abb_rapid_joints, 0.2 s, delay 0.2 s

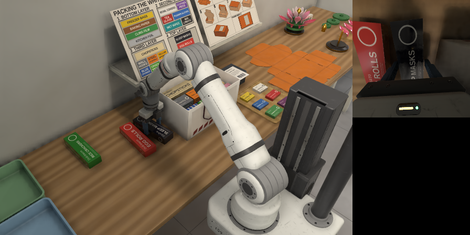R joints 97 50 89 0 42 -14, -12 -599 27, 0 0 -100, -99 -12 0, 72. Torso joints 481. Base. Camera 620 241 986, -52 -55 -65, -73 68 0
MoveAbsJ [96.8,49.6,88.6,0.1,41.9,-13.6], vmax, fine, tool0;
g_MoveTo 71.8;
Set_torso [480.6];
Set_base [0.0,0.0,0.0];

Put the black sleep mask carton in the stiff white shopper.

MoveAbsJ [96.8,49.6,88.6,0.1,42.0,-13.6], vmax, fine, tool0;
g_MoveTo 51.8;
